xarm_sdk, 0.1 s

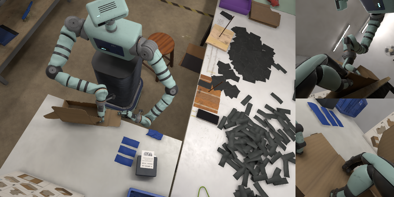R 482 81 768, 2 2 -100, 98 22 3, 52, tips 12 7 105, 18 71 105, 3 72 105. L 426 173 767, 20 -94 -27, -6 26 -96, 0, tips 13 -33 104, 17 -43 106, 3 -43 104. Base. Camera 819 379 1992, -42 -4 -91, -30 95 10
right.set_servo_cartesian([481.8, 81.1, 768.4, 178.4, -0.8, 102.8])
right.set_gripper_position(545)
right.move_thumb(12.2, 7.3, 104.8)
right.move_index(17.9, 71.5, 105.3)
right.move_middle(3.3, 71.6, 105.4)
left.set_servo_cartesian([425.9, 172.5, 767.0, -105.6, -0.1, -167.9])
left.set_gripper_position(0)
left.move_thumb(12.7, -32.6, 104.2)
left.move_index(17.2, -42.5, 105.6)
left.move_middle(3.1, -43.5, 104.1)
base.move(0.0, 0.0, 0.0)

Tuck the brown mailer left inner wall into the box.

right.set_servo_cartesian([485.3, 66.4, 766.9, 178.4, -0.8, 102.7])
right.set_gripper_position(549)
right.move_thumb(12.3, 7.0, 104.8)
right.move_index(17.9, 71.7, 105.3)
right.move_middle(3.4, 71.7, 105.4)
left.set_servo_cartesian([425.9, 172.5, 767.1, -105.8, 0.1, -167.9])
left.set_gripper_position(5)
left.move_thumb(15.8, -56.4, 93.0)
left.move_index(15.8, -26.0, 97.4)
left.move_middle(3.4, -38.6, 101.2)
base.move(-0.1, -0.1, 0.0)
